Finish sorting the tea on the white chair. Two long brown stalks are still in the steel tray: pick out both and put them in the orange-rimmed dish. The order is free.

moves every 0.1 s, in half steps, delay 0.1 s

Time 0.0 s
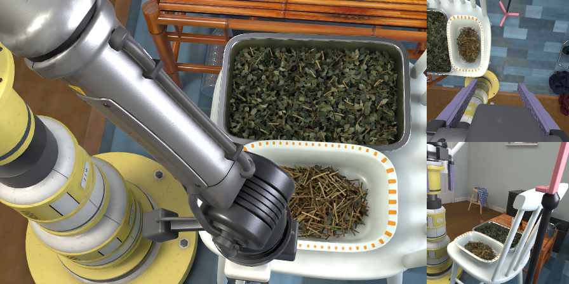C568 R495671277500600500486500401080e456552300

hold
R503506513500510500500
R509514533500524500500
R514524555500534500500
R517532571500536500500
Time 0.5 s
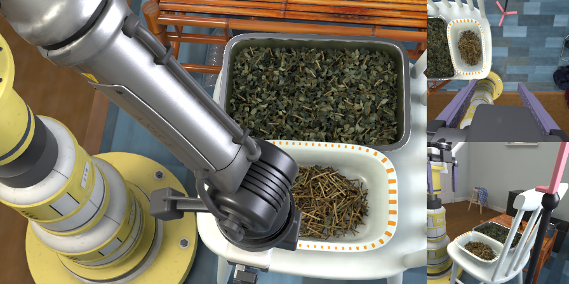C568 R497673282500600500474500403080e457552302

R518538582500536500500
R521538587500536500500
R523538589501536498500
R521538587501536498500
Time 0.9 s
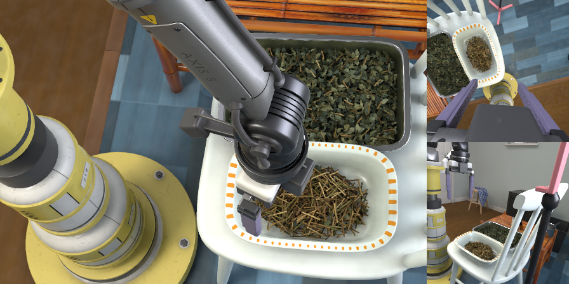C568 R501682300500600499449499414080e464556310

R521538587501538498500
R521538587501538498500
R521540587502536501500
R523542586500536500500
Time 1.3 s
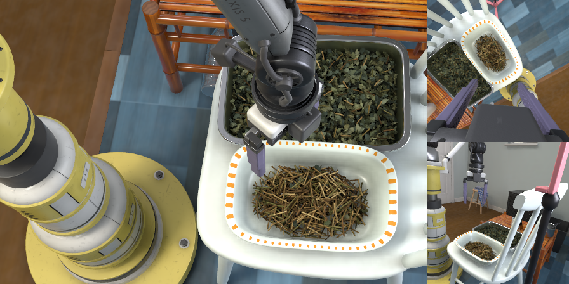C568 R505690320500600500427500432080e471562322

R520542586501536498500
R520544586501536498500
R521546585501536498500
R521548582501536498500
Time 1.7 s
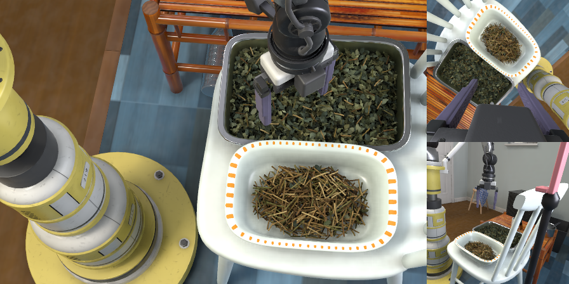C568 R510700339500600499411499455080e477571335

R521554579503536500500
R519560575503536500500
R517560568500536500500
R514558558500536500500
